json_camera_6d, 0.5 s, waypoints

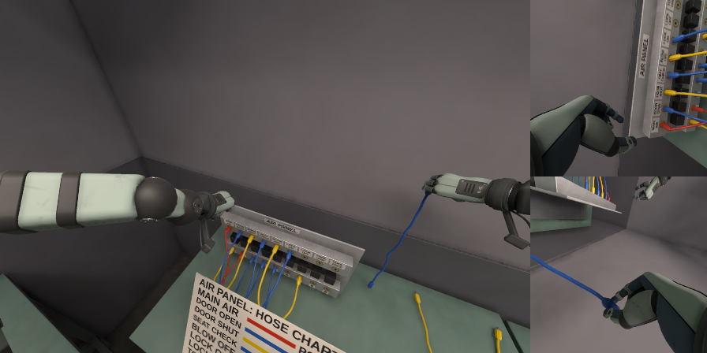R 449 34 479, 24 2 97, -93 -29 24, 4, tips 13 26 105, 14 49 106, 5 37 56, -8 35 50. L -131 111 534, -28 50 82, -71 46 -53, 17, tips 12 -19 105, 13 -60 105, 5 -36 62, -8 -34 55. Base. Camera 1598, 0 -82 -58
{"right": {"position": [0.449, 0.034, 0.479], "rotation": [-0.287, 0.956, 0.056, -0.927, -0.292, 0.237], "gripper": 0.004, "thumb": [0.013, 0.026, 0.105], "index": [0.014, 0.049, 0.106], "middle": [0.005, 0.037, 0.056], "ring": [-0.008, 0.035, 0.050]}, "left": {"position": [-0.131, 0.111, 0.534], "rotation": [0.644, 0.731, -0.223, -0.711, 0.465, -0.528], "gripper": 0.017, "thumb": [0.012, -0.019, 0.105], "index": [0.013, -0.060, 0.105], "middle": [0.005, -0.036, 0.062], "ring": [-0.008, -0.034, 0.055]}, "base": [0.000, 0.000, 0.000]}

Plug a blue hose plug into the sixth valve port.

{"right": {"position": [0.449, 0.035, 0.479], "rotation": [-0.287, 0.956, 0.055, -0.927, -0.292, 0.237], "gripper": 0.000, "thumb": [0.013, 0.032, 0.103], "index": [0.014, 0.044, 0.104], "middle": [0.005, 0.037, 0.056], "ring": [-0.008, 0.035, 0.049]}, "left": {"position": [-0.131, 0.111, 0.534], "rotation": [0.639, 0.735, -0.228, -0.719, 0.464, -0.517], "gripper": 0.018, "thumb": [0.012, -0.018, 0.105], "index": [0.013, -0.060, 0.105], "middle": [0.005, -0.036, 0.063], "ring": [-0.008, -0.034, 0.054]}, "base": [0.000, 0.000, 0.000]}
